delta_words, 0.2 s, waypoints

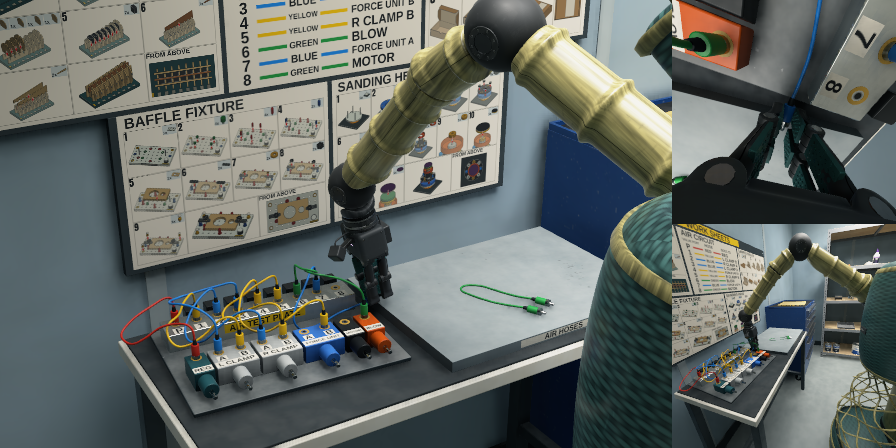R 61 878 1655, 19 98 9, -45 0 89, 13. Base. Camera 931, -1 41 91, 100 2 0

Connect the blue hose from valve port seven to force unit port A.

R right 23 up 3 away 3 tipnear 1 cw 3 tipleft 2 close 13 B500500500
